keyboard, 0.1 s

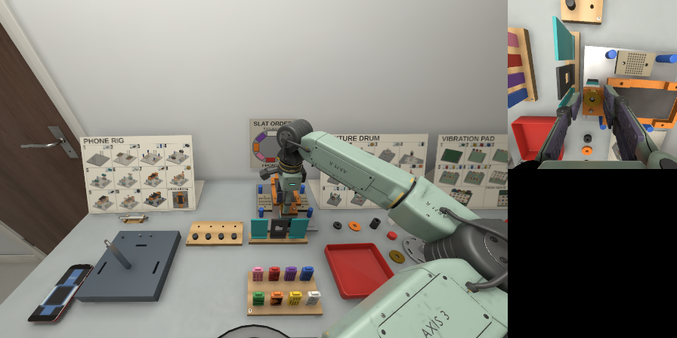R 102 434 403, 0 100 0, -6 0 100, 37. Base. Head 0 36. Camera 558, 0 59 81, 100 0 0

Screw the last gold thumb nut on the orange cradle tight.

> q13
